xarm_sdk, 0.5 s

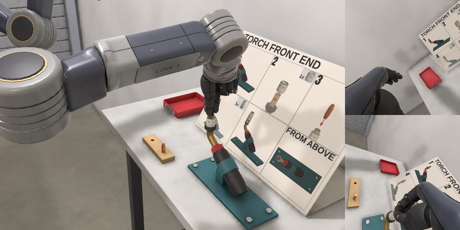R 588 -332 170, 6 7 -100, 59 80 9, 0, tips 19 40 124, 24 50 125, 6 52 125, -10 43 56, -22 42 51. L 519 31 360, 0 0 -100, -100 0 0, 96, tips 15 12 123, 21 -106 124, 4 -106 125, -13 -107 122, -28 -104 102. Base. Camera 206 -890 524, 40 78 -48, 89 -45 0
right.set_servo_cartesian([587.6, -332.1, 170.1, 174.9, 0.5, 143.4])
right.set_gripper_position(0)
right.move_thumb(18.9, 39.8, 123.7)
right.move_index(23.8, 50.0, 125.3)
right.move_middle(5.6, 52.2, 125.1)
right.move_ring(-10.2, 43.1, 56.0)
right.move_little(-22.1, 41.8, 50.9)
left.set_servo_cartesian([519.1, 31.1, 359.7, 179.9, 0.1, -90.0])
left.set_gripper_position(850)
left.move_thumb(15.0, 12.0, 123.1)
left.move_index(21.1, -105.7, 124.2)
left.move_middle(4.0, -106.2, 125.3)
left.move_ring(-12.5, -106.9, 121.5)
left.move_little(-28.1, -104.4, 102.2)
base.move(0.0, 0.0, 0.0)

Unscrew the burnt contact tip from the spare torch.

right.set_servo_cartesian([589.0, -333.5, 170.1, 175.0, 0.1, 162.5])
right.set_gripper_position(5)
right.move_thumb(16.9, 51.9, 119.0)
right.move_index(22.0, 44.4, 123.1)
right.move_middle(5.5, 46.6, 121.4)
right.move_ring(-10.8, 42.7, 55.6)
right.move_little(-21.7, 41.7, 50.8)
left.set_servo_cartesian([519.9, 31.2, 359.5, 179.9, 0.1, -90.0])
base.move(0.1, 0.0, 0.0)
